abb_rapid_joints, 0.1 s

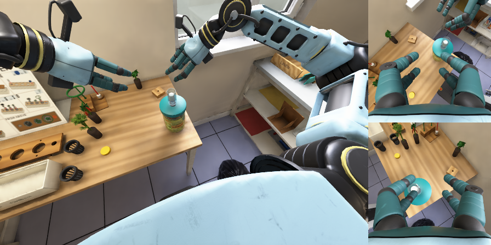R joints 97 67 -79 115 -74 62 -100, 497 -145 297, 36 58 -74, 85 -53 0, 53, tips 19 -34 131, 19 35 131, -19 35 131, -19 -34 131. L joints 98 48 -67 123 -88 72 -64, 439 33 354, 41 -54 -74, -80 -60 0, 40, tips 19 28 131, 19 -28 131, -19 -28 131, -19 28 131. Torso joints 732. Base. Camera 119 -27 559, 51 -20 -84, -37 -93 0
T_ROB_R: MoveAbsJ [96.7,66.6,-79.4,114.7,-73.8,61.8,-99.7], vmax, fine, tool0;
T_ROB_R: g_MoveTo 52.7;
T_ROB_R: Set_thumb [18.6,-34.3,130.9];
T_ROB_R: Set_index [18.6,34.6,130.8];
T_ROB_R: Set_middle [-18.6,34.7,131.1];
T_ROB_R: Set_ring [-18.6,-34.3,131.1];
T_ROB_L: MoveAbsJ [97.9,48.2,-66.9,122.7,-87.5,72.5,-64.3], vmax, fine, tool0;
T_ROB_L: g_MoveTo 40.2;
T_ROB_L: Set_thumb [18.6,28.2,130.9];
T_ROB_L: Set_index [18.6,-28.3,131.1];
T_ROB_L: Set_middle [-18.6,-27.9,131.2];
T_ROB_L: Set_ring [-18.6,28.2,131.3];
Set_torso [732.3];
Set_base [0.0,0.0,0.0];

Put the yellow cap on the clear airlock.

T_ROB_R: MoveAbsJ [98.3,55.3,-82.7,116.7,-81.3,57.3,-87.1], vmax, fine, tool0;
T_ROB_R: g_MoveTo 53.2;
T_ROB_R: Set_thumb [18.6,-34.9,130.7];
T_ROB_R: Set_index [18.6,34.9,130.9];
T_ROB_R: Set_middle [-18.6,35.1,131.1];
T_ROB_R: Set_ring [-18.6,-34.3,130.9];
T_ROB_L: MoveAbsJ [97.9,62.5,-60.0,123.9,-75.0,77.1,-75.8], vmax, fine, tool0;
T_ROB_L: g_MoveTo 39.9;
T_ROB_L: Set_thumb [18.6,27.7,130.9];
T_ROB_L: Set_index [18.6,-28.4,131.0];
T_ROB_L: Set_middle [-18.6,-28.6,130.9];
T_ROB_L: Set_ring [-18.6,28.6,130.7];
Set_base [0.0,-0.1,0.0];
